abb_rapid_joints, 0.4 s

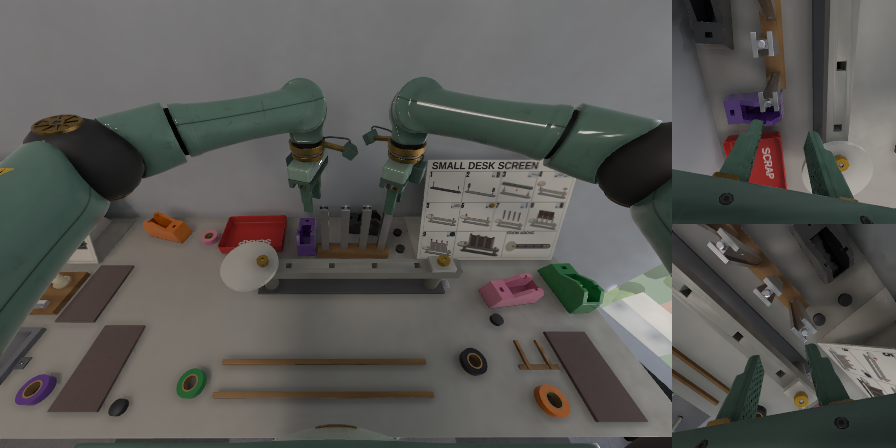R joints 102 26 -95 81 129 -108 30, 541 -134 242, -1 -1 -100, 86 -51 -1, 42. L joints 100 13 -94 70 129 -107 -16, 554 57 238, 0 1 -100, -96 29 0, 42. Torso joints 337. Base. Head 0 47. Camera 146 0 593, 68 0 -73, 0 -100 0
T_ROB_R: MoveAbsJ [101.5,26.0,-94.6,81.5,129.4,-107.9,30.1], vmax, fine, tool0;
T_ROB_R: g_MoveTo 42.1;
T_ROB_L: MoveAbsJ [100.5,12.6,-94.1,69.9,128.6,-107.3,-15.7], vmax, fine, tool0;
T_ROB_L: g_MoveTo 42.1;
Set_torso [337.0];
Set_base [0.0,0.0,0.0];
Set_head [0.0,47.0];

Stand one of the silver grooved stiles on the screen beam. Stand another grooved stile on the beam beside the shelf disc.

T_ROB_R: MoveAbsJ [97.5,15.4,-88.7,68.0,126.5,-112.2,3.3], vmax, fine, tool0;
T_ROB_L: MoveAbsJ [101.2,5.5,-96.3,58.9,130.2,-106.2,-3.8], vmax, fine, tool0;
